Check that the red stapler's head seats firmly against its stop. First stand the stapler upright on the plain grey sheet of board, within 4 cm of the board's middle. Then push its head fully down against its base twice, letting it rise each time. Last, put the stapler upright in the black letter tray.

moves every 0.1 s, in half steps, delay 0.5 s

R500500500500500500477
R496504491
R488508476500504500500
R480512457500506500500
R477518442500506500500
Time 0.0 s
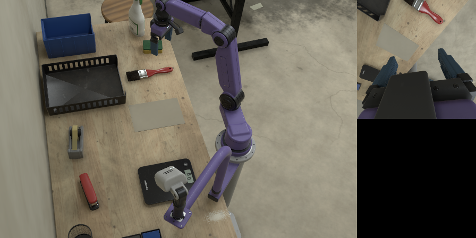C553 R513823580500600500552500586094e567768540

R470522429500508500500
R463526417500512500500
R460528409500512500500
R460530406500512500500
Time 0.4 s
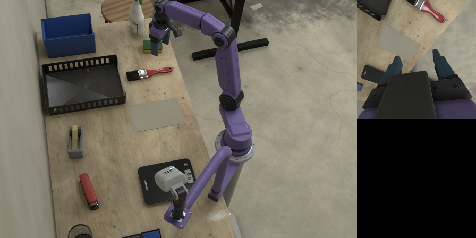C553 R510825575500600500554500584071e567767538

R460530406497512501500
R460530406497512501500
R459530408500512500500
R458530405500512500500
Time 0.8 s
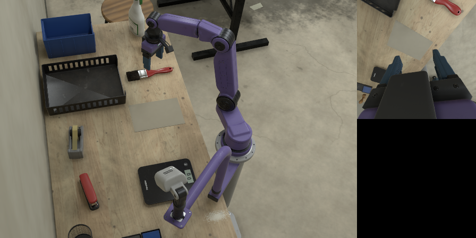C553 R503830557500600501560499580071e565766532

R458530405500512500500
R458530405500512500500
R459530408499512502500
R459530408497512501500
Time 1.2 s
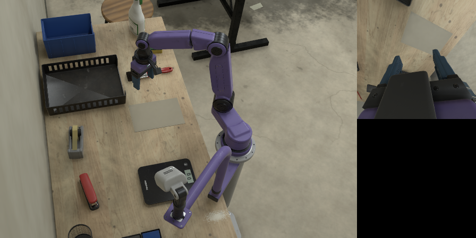C553 R494837536500600500568499574071e559766526

R460528406498512499500e450516466
R460528406500512500500
R460530406499512502500
R458530405499512502500
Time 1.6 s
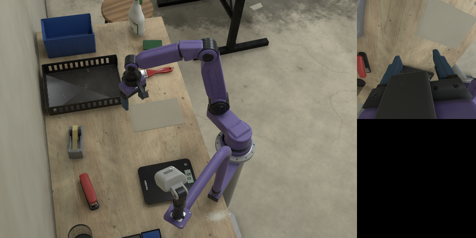C553 R484844515500600501574499567071e549767519

R459530408500512500500
R459530408500512500500
R459530408499512502500
R458530405499512502500
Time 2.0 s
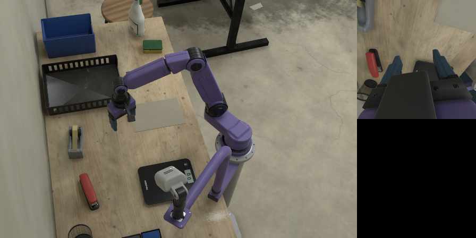C553 R475850494500600500580499560071e537771510

R460530406499512502500
R460530409499512502500
R461526416500510500500
R466524423500508500500
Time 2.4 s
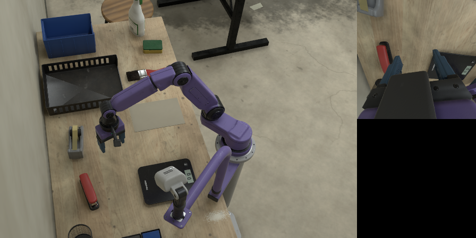C553 R466857474500600501585499552071e525777497

R471522435499508502500
R476518444e474540464
R479514455
R483512464
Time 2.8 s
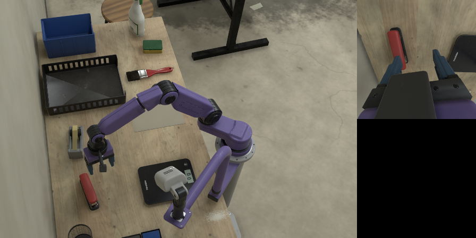C553 R458863455500600501589500545071e516784486

R489508478
R496502491
hold
hold
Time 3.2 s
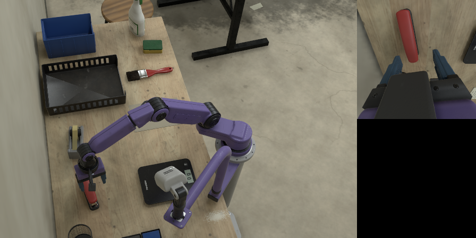C553 R452868441500600501591500541071e508795474

R501502503
R497514510
R492528519
R489542526500502500500
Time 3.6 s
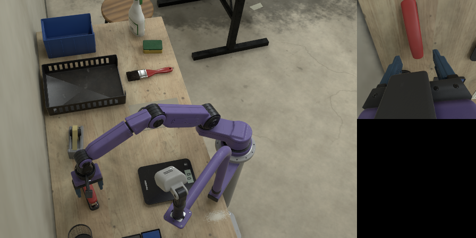C553 R450869437500600500591500541071e507797471

R488550530
R490556527
R492556519
R495548513
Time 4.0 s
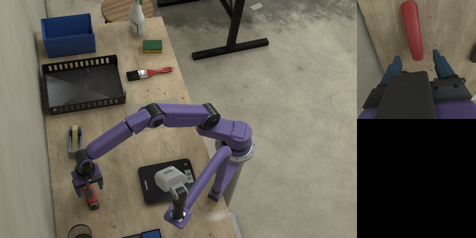C553 R449872440500600500591500541071e506798472

R497540510
R498532504
R500522500
R500512500
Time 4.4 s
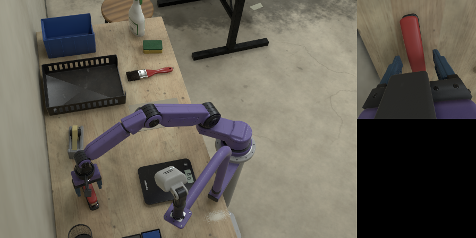C553 R448882445500600500592500540071e504801474

hold
hold
R500500500500500500460
R500500500500500500460
